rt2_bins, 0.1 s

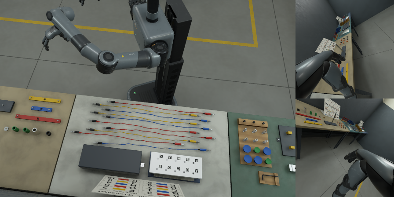R 337 -469 282, 0 0 -100, 100 0 0, 96, tips 17 -13 122, 29 106 123, 6 107 125, -18 107 121. L 598 -97 362, 0 0 -100, -100 0 0, 96, tips 17 13 122, 29 -106 123, 6 -107 125, -18 -107 121. Base. Camera 403 877 1394, -16 -40 -90, -95 32 3

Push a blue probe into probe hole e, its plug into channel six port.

0 128 128 128 128 128 128 0 128 128 128 128 128 128 128 128 128 128 128 128 128 128 128 128 128 128 0 128 128 128 128 128 128 128 128 128 128 128 128 128 128 139
